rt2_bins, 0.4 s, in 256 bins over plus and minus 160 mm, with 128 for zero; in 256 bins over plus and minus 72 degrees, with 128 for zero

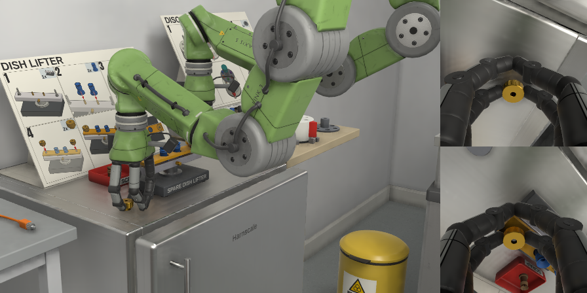R 494 -126 89, 0 0 -100, -62 78 0, 0, tips 18 -4 146, 18 7 146, -18 18 146, -18 -18 146. L 480 120 17, 0 -1 -100, -25 97 -1, 0, tips 18 4 145, 18 -6 146, -18 -17 146, -18 17 146. Base. Camera -214 927 422, 51 -82 -27, -85 -53 1

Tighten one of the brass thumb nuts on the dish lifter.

0 127 131 129 128 128 106 254 128 128 128 128 128 128 128 128 128 128 128 128 128 128 128 128 128 128 255 128 128 128 128 128 128 128 128 128 128 128 128 128 128 128
